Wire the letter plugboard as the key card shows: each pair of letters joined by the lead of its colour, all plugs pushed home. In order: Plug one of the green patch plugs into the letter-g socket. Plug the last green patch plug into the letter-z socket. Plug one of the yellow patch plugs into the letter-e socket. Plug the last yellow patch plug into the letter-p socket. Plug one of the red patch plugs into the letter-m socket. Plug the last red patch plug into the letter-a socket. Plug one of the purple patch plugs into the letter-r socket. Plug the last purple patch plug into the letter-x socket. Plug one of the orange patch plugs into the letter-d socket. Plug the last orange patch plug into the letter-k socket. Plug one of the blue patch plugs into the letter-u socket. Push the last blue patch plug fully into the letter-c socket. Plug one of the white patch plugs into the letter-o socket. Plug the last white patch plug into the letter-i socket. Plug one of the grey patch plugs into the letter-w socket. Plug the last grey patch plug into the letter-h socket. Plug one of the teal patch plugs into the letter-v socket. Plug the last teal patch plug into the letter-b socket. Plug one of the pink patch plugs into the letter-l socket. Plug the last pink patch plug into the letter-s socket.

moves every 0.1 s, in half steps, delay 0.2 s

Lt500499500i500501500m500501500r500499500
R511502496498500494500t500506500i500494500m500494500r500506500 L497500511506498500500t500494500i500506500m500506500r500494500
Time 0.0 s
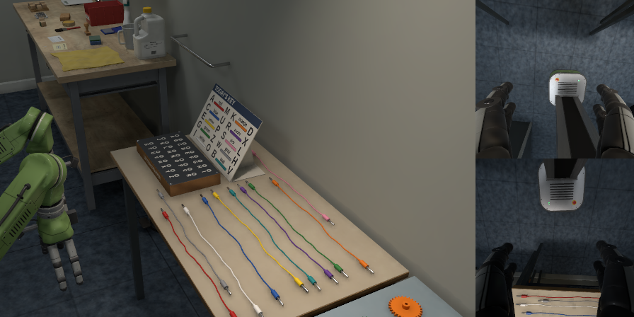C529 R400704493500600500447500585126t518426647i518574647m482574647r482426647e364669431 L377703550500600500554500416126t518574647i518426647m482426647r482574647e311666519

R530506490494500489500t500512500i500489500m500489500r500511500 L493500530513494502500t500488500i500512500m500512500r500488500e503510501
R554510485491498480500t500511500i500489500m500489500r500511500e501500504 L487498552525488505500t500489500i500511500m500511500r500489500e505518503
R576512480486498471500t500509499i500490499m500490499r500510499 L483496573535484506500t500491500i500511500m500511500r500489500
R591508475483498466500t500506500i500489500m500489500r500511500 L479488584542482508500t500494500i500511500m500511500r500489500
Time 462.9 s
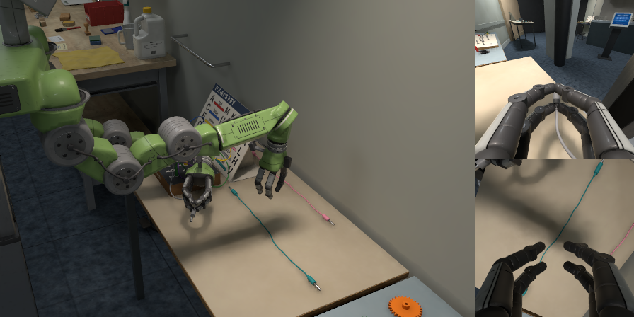C529 R528716596490599506554500584028t519478646i518522647m482522647r482478647e464654558 L470731596491538408401500510000t518505646i518495646m482495647r482512647e402691630

L442494523537480499500
L434494529544478501500
L431496534547478504500
L429498539551480507500e424502472
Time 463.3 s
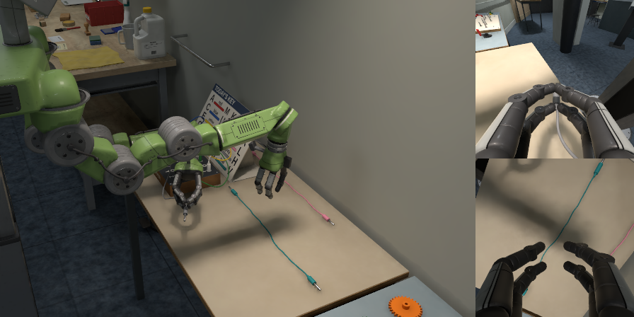C529 R528716596490599506554501584028t519478646i518522647m482522647r482478647e464654558 L460730600503559419400501497000t518505646i518495646m482495647r482512647e382694624

L429500546554482510500e433500473
L431504553554486512500e445494478
L431508562554492512500e455492483
L430512570557498513500e462496485
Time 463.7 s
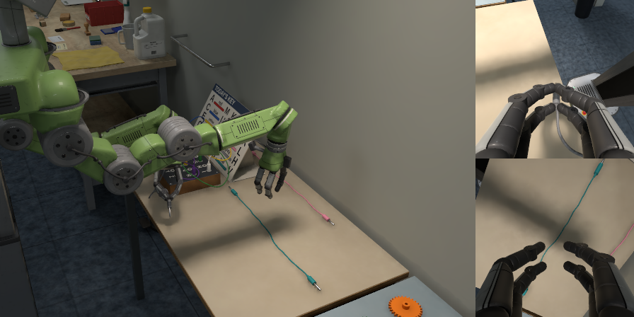C529 R528716596490599506554501584028t519478646i518522647m482522647r482478647e464654558 L446731610511585448402501481000t518505646i518495646m482495647r482511647e366694619

L432514578557504513500e465498488
L437514585557510513500e467500489
Re503498501 L440514588556514512500e468510491
Re503496501 L446512593556518510500e468526491
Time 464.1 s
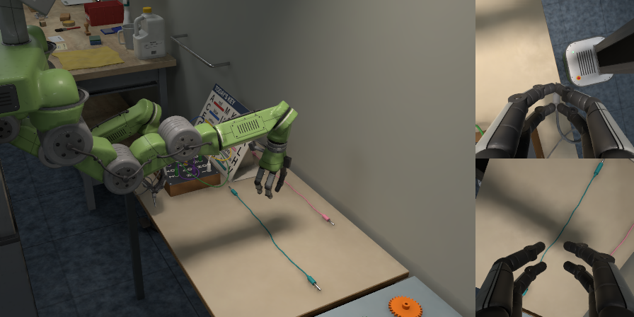C529 R528716596490599506554501584028t519478646i518522647m482522647r482478647e464654558 L430734630503600492402501481000t518505646i518495646m482495647r482511647e357694616

Re503498501 L451506595555522508500e470542493
L462490598552528506500
L480474595547532504500
L506448578538534501500
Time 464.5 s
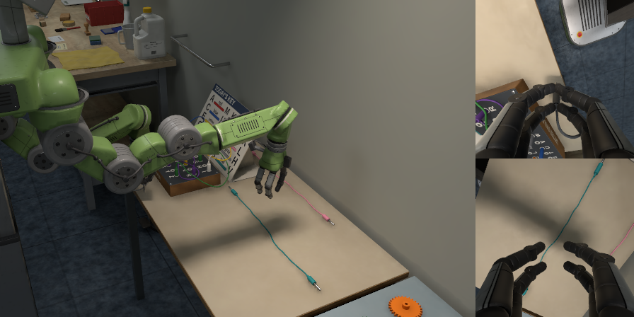C529 R528716596490599506554501584028t519478646i518522647m482522647r482478647e464653558 L420735649500597526400501494000t518505646i518495646m482495647r482511647e350701614

L531426557525534500500
L553416536513530500500
L568416522503526501500
L580422514494526502500
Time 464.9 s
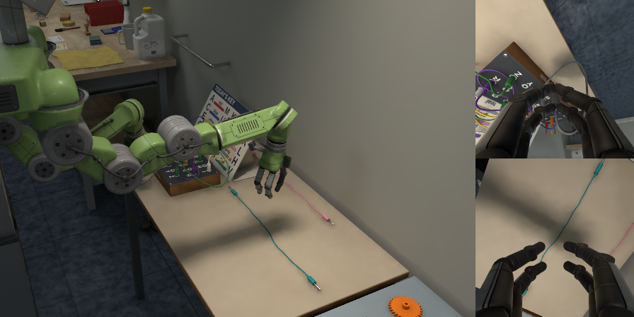C529 R528716596490599506554501584028t519478646i518522647m482522647r482478647e464653558 L424722665509588546402500519000t518505646i518495646m482495647r482511647e356704615

L588432512490526503500
L595456520489528504500
L600482529489528504500
L596512539489528504500e580474540
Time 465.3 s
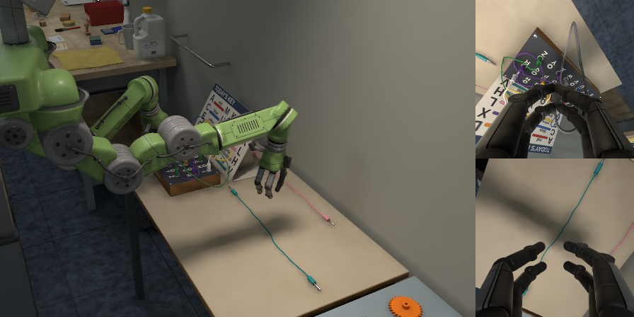C529 R528716596490599506554500584028t519478646i518522647m482522647r482478647e464653558 L442707668515591539407499537000t518505646i518495646m482495647r482511647e376694623

L589536541492526502500e563486539
Re502500499 L572548540497520499500e548508531
L554552531501514497500
L533542519505506494500
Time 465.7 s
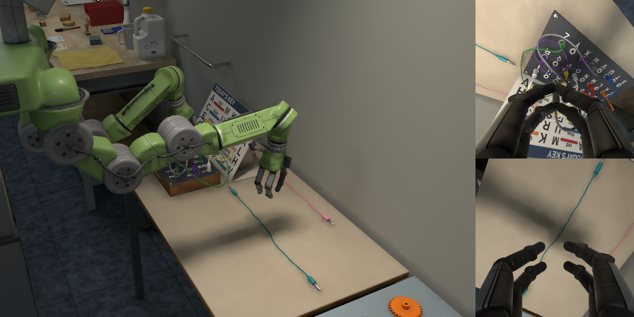C529 R528717596490599506554500584028t519478646i518522647m482522647r482478647e464653558 L464712677518594529417499556000t518505646i518495646m482495647r482511647e391690631

L518532511506502494500
L508518504505500494500
hold
hold
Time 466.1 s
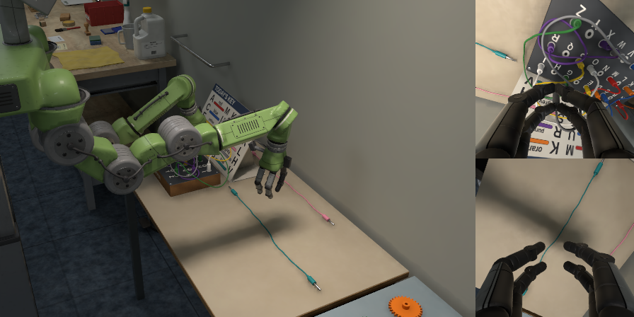C529 R528716596490599506554501584028t519478646i518522647m482522647r482478647e464653558 L470719680521593530419499558000t518505646i518495646m482495647r482511647e393694632

hold
hold
Lt500504500i500499499
Lt500507501i500496500m500513494r500486494
Lt500508501
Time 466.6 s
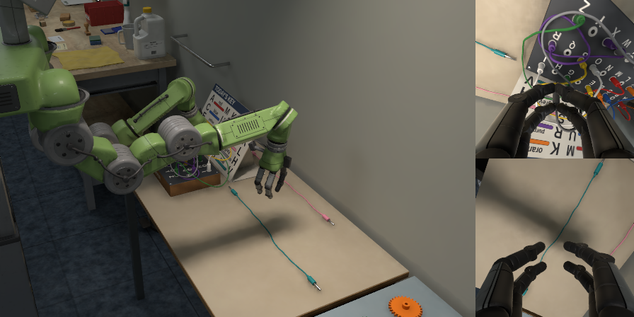C529 R528716596490599506554501584028t519478646i518522647m482522647r482478647e464653558 L470720680522593531418500558000t518505646i518495646m482495647r482511647e393694632

L497498499i500495501
Li500494501m500514493
Li500495501
Lm500511495r500489496
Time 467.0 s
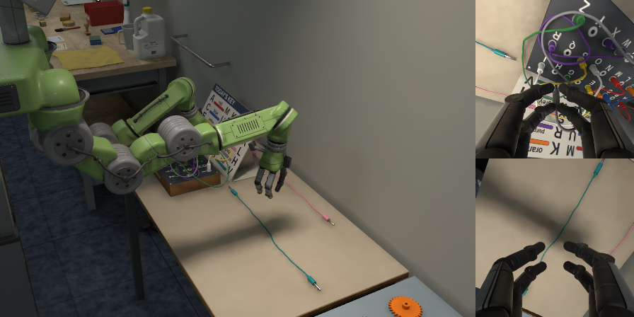C529 R528716596490599506554501584028t519478646i518522647m482522647r482478647e464653558 L470720680522593531418500558008t518514647i518490646m482494647r482511647e393694632

hold
hold
L499502498504500499500
L501508497507500496500
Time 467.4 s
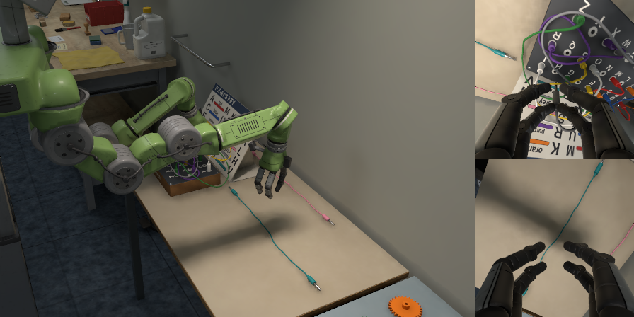C529 R528716596490599506554501584028t519478646i518522647m482522647r482478647e464653558 L470720680522593531418500558012t518514647i518486647m482494647r482512647e393694632

L501516497
L499520498
L497522497
L497522497
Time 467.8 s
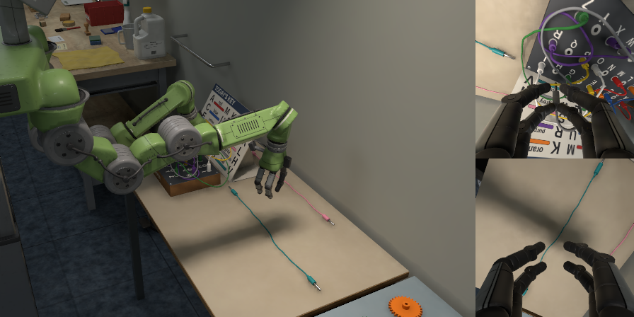C529 R528716596490599506554501584028t519478646i518522647m482522647r482478647e464653558 L471722680523591534418499558012t518514647i518486647m482494647r482512647e391696631

L496522495
L496518495
L498512494
L499508496
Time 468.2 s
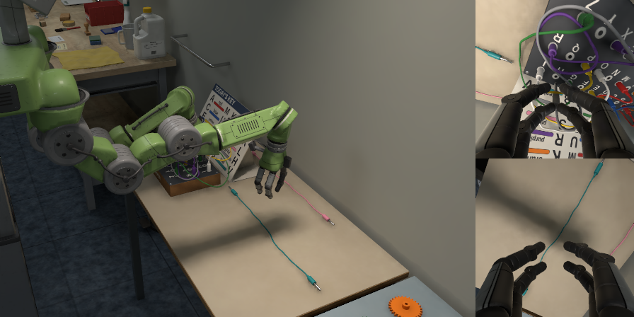C529 R528716596490599506554501584028t519478646i518522647m482522647r482478647e464653558 L470727680523591533418499558012t518514647i518486647m482494647r482512647e390698630

L497504499
hold
hold
hold
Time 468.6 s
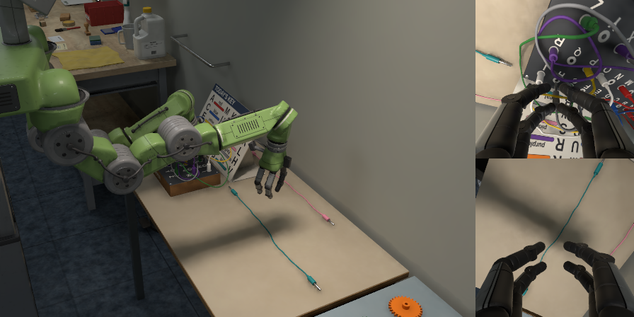C529 R528716596490599506554501584028t519478646i518522647m482522647r482478647e464653558 L470729679523591533418500558012t518514647i518486647m482494647r482512647e389699629

L497500499501500502500
L497502499501500504500
L498502501501500504500
L498502501
L497506499
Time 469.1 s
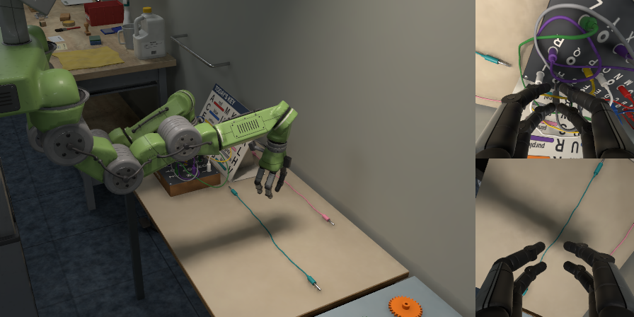C529 R528716596490599506554501584028t519478646i518522647m482522647r482478647e464653558 L470729679522592534418498558012t518514647i518486647m482494647r482512647e390699630

L497510499
L497512499
L497510499
L497506499
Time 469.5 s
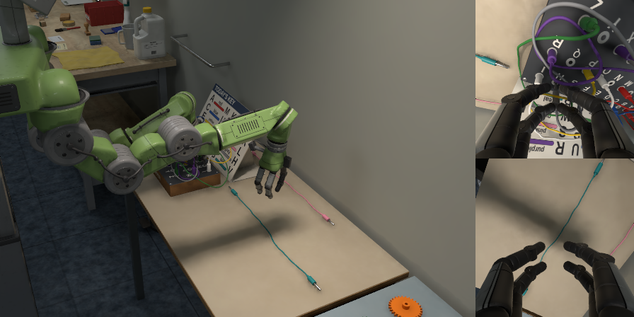C529 R528716596490599506554501584028t519478646i518522647m482522647r482478647e464653558 L470731679521592534419497558012t518514647i518486647m482494647r482512647e389699629

hold
hold
hold
L498512501
L498524501
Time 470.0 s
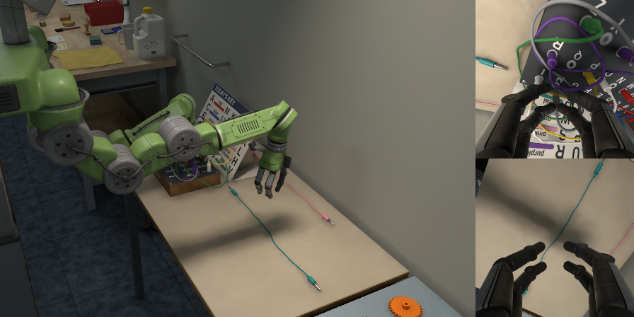C529 R528716596490599506554501584028t519478646i518522647m482522647r482478647e464653558 L470733679521592534419497558012t518514647i518486647m482494647r482512647e389700629

L498530501
L498532501
L499536503
L499544503
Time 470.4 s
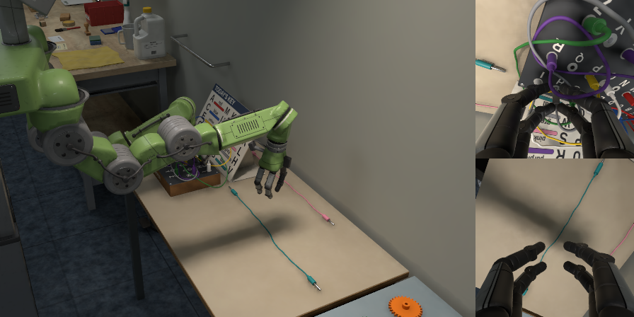C529 R528716596490599506554500584028t519478646i518522647m482522647r482478647e464653558 L470736679522591535418498558012t518514647i518486647m482495646r482512647e388701629

L499536504
hold
Lm500506498r500493498
L499522503
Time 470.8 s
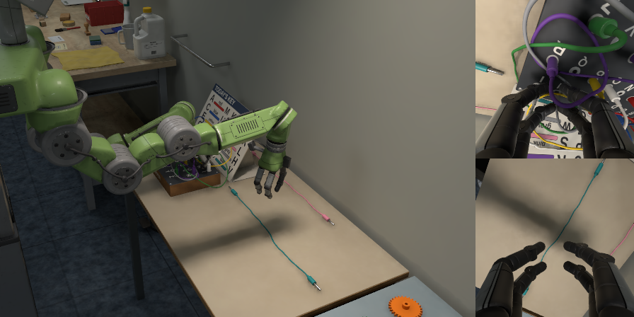C529 R527716596490599506554500584028t519478646i518522647m482522647r482478647e464653559 L471739679522591535418498558012t518514647i518486647m482495646r482512647e388702629

L496508501
R499500503 L496496499
L496494499
hold
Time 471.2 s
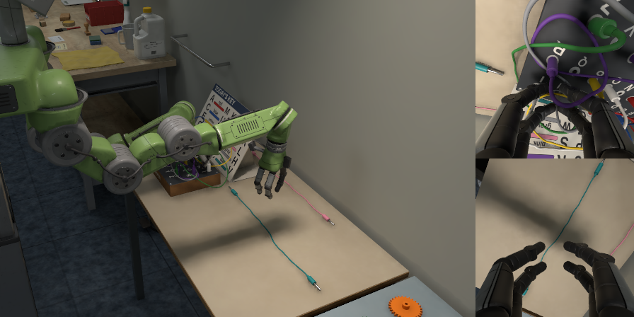C529 R528717596490599506554501584028t519478646i518522647m482522647r482478647e464653558 L470738679522591535418497558012t518514647i518486647m482495646r482512647e388702629

hold
L497492499m500490500r500503500
L497488499t500505500i500495500m500484500r500508500
L497476499500498500500m500483499r500509499
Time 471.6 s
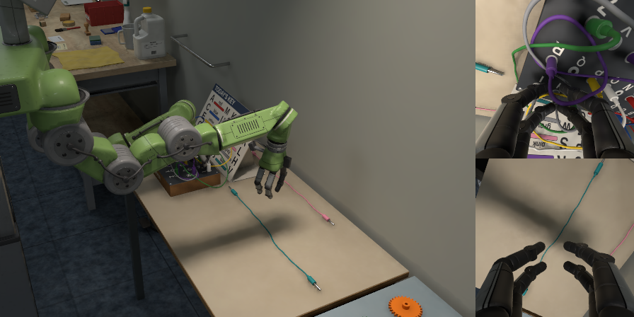C529 R528716596490599506554500584028t519478646i518522647m482522647r482478647e464653558 L470738679521592534419497558012t518514647i518486647m482493647r482512647e388701629

L497466497498498501500t500505499m500486499r500508499
L500442494496498501500i500499500
L501422496496496501500t500501500m500495500r500504500
L507410502496494501500t500496499i500507498m500503500r500496499
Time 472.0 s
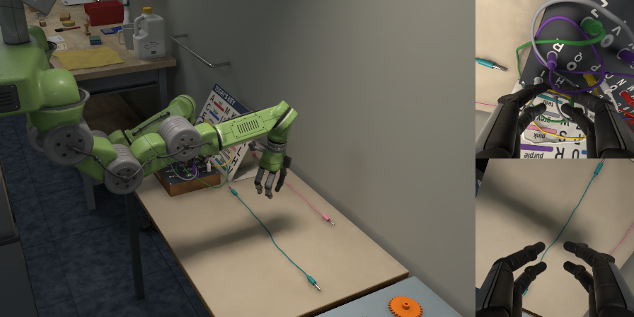C529 R528716596490599506554501584028t519478646i518522647m482522647r482478647e464653558 L470730679520592533418498557023t518520646i518482647m482476645r482520646e390698630

L515406508495492504500t500490497i500514495m500514497r500486496
L526406515493492504500t500499500i500498500m500502501r500498501
L537410524490490503500m500501502
L546418532490490503500m500499502e570420541
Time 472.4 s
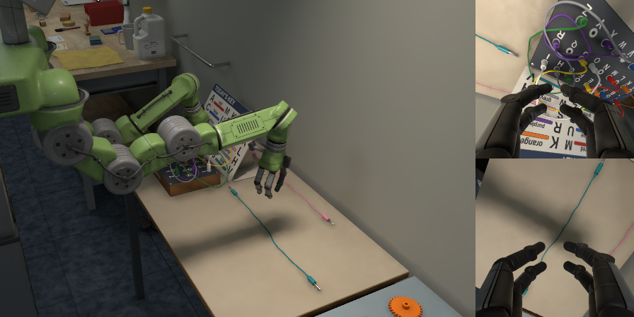C529 R528716596490599506554501584028t519478646i518522647m482522647r482478647e464653558 L473711680517594531415498553008t518514645i518490644m482483644r482513644e399686634

L549424535490492503500t500502501i500497501
L544432532490494503500
L534440527490496503500
L522456516492498502500
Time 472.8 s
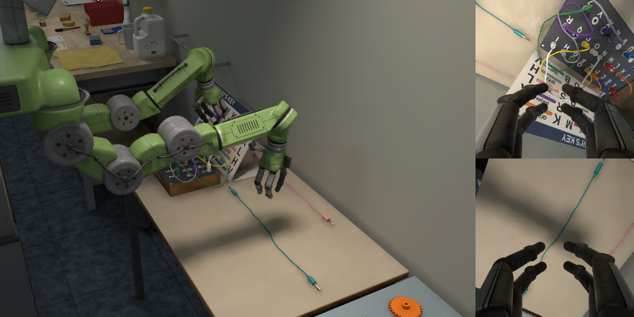C529 R528716596490599506554500584028t519478646i518522647m482522647r482478647e464653558 L484695687512596524412499547021t518519647i518482646m482481646r482518647e413668642

L511468509494498500500
L503482503
hold
hold
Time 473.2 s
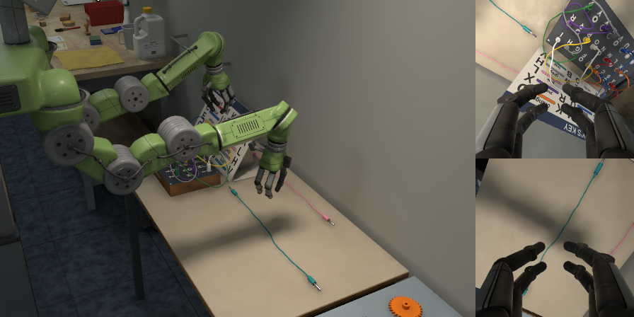C529 R528716596490599506554500584028t519478646i518522647m482522647r482478647e464653558 L487688690511597520411500546021t518519647i518482647m482482646r482518647e417658646

hold
hold
R497508499e503514501 L497508499e504510501
R497524499e503530501 L497524499e504526501
R497540499e503544501 L497540499e504542501
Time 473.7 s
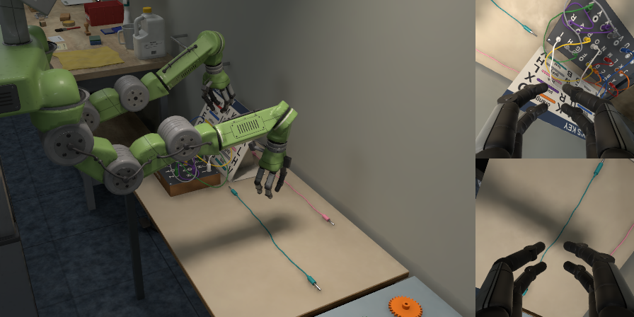C529 R528716596490599506554500584028t519478646i518522647m482522647r482478647e464654558 L487688690511597520411501546021t518519647i518482647m482482646r482518647e417659646

R497548499e503550501 L497550499e504550501
R497554499e503552501 L497554499e504554501
R497550499e503550501 L497550499e504550501
R497542499e503544501 L495542497e504544501
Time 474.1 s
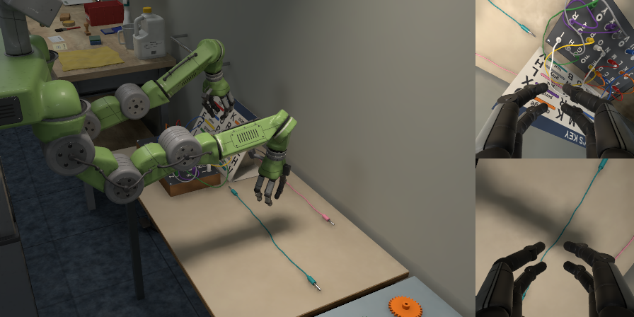C529 R528726596490599506554501584028t519478646i518522647m482522647r482478647e464665558 L487698690511597520411500546021t518519647i518482647m482482646r482518647e417670646

R495528497e503534501 L495528497e504532501
R495512497e503518501
R497500499e503504501 L497500499
Re503498501
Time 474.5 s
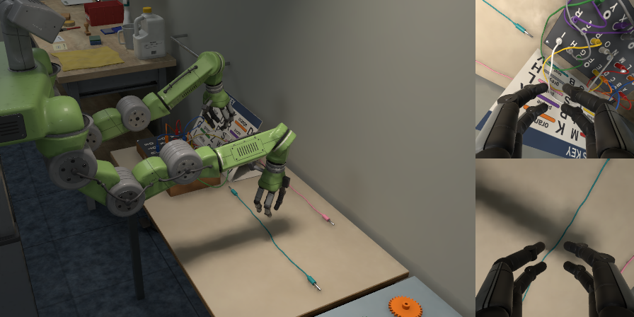C529 R528734596490599506554501584028t519478646i518522647m482522647r482478647e464672558 L487706690511597520411501546021t518519647i518482647m482482646r482518647e417677646

hold
hold
R494496508504506505500i500499500m500499500r500502500 L497512505497490503500
R488496523509512510500t500504499i500493498m500493498r500508498e514496506 L495526510491480505500
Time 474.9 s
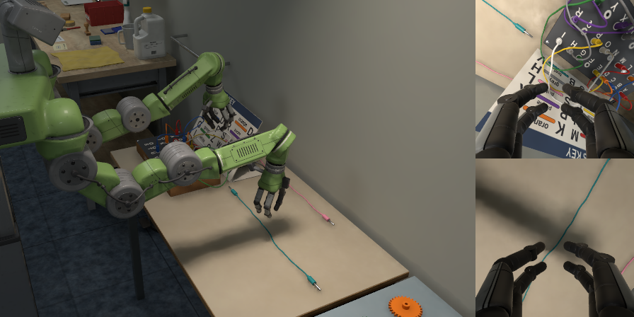C529 R528734596490599506554500584028t519478646i518522647m482522647r482478647e464672558 L487706690511597520411501546021t518519647i518482647m482482646r482518647e417677646

R482510543514520519500t500502500i500498500m500498500r500503500 L493530517485470505500
R473528561521526525500t500503500i500496499m500496499r500504499 L493526519481460506500
R465530576526528529500t500508498i500489497m500489497r500511497 L494518521480452504500
R460530584531528530500t500501500i500499500m500499500r500501500 L494512521480448502500
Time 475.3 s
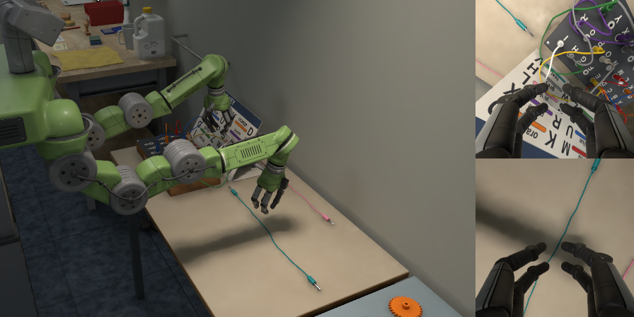C529 R524737605479596518565500576021t519481646i518518646m482518646r482483646e468671560 L486712693503599511403500525021t518519647i518482647m482482646r482518647e420672650

R454518588534528529500i500503502m500503502r500496502 L492502521481448500500e510468539
R451508589539528530500i500506502m500506502r500493502 L490496520480448498500e506482538
R450498587541528529500 L486490521482448495500e499486538
R451494583542526527500 L488486523481448493500e493488536
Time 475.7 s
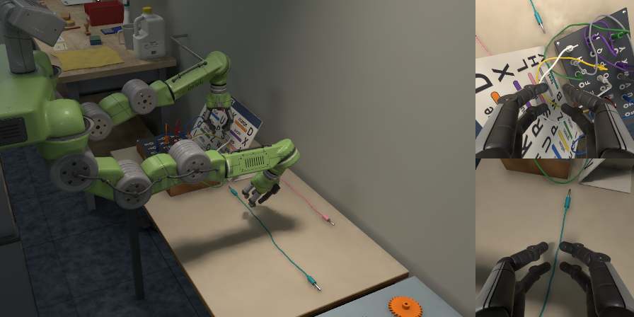C529 R515741625465582545579500561019t519482646i518517646m482517646r482483647e469674562 L486714698500600497401500486021t518519647i518482647m482482646r482518647e421664658

R453494576543524524500 L486484523483446493500
R457494564545524523500 L482482523482446491500
R468498544542522520500 L480474523481448487500e473504527
R479506526535520516500 L478472524483450486500e468514525
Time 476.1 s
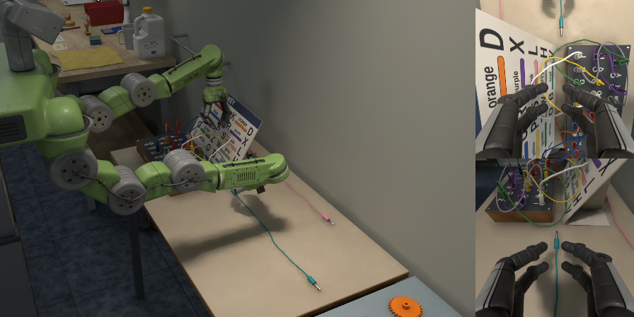C529 R506739643463558573589500545020t519482646i518518647m482518646r482482647e463683561 L483710703509598485414500448021t518519647i518482647m482482646r482518647e418661664

R487510512526516510500 L474470525484448484500e462520518
R494510502519510507500e492520494 L472466526484448482500e456524514
Re486564488 L466464525485450480500e451528509
R497500497504502501500 L462458527486452477500e445526505
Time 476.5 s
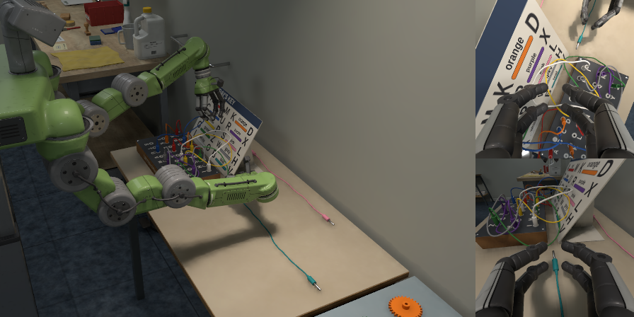C529 R503741648468539586594500535020t519482646i518518647m482518646r482482647e459691558 L479704709528594480441500420021t518519647i518482647m482482646r482519647e409666668

L452454528487454473500e437528499
Re503500501 L443448531488454468500e431528495
L431442533488460464500
Re492556496 L420440534490470461500
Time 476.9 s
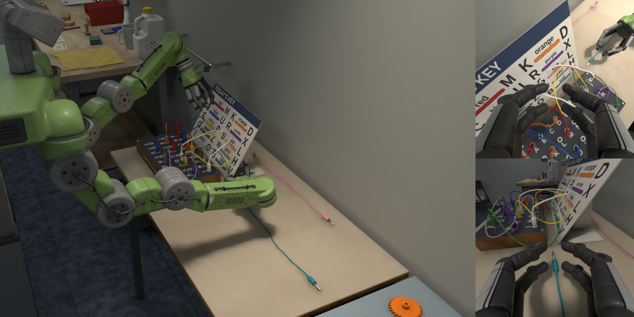C529 R503741648468537587594500534020t519482646i518518647m482518646r482482647e458692558 L470694716553584486473501404021t518519647i518482647m482482646r482519647e395672667

Re492556496 L412442534494484460500
Re492558494 L405446532494494460500
L401456531494506460500
L398464530494512462500
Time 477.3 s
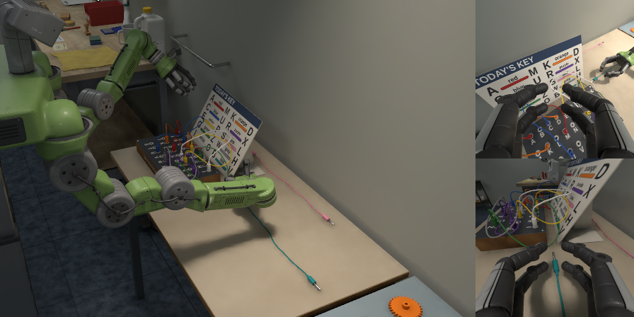C529 R503741647468537587594500534020t519482646i518518647m482518646r482482647e458692558 L452681723577564492489501401021t518519647i518482647m482482646r482519647e378678666

L407476525494510468500
L420488519497506476500
L441496512499502484500
L460500506498498488500
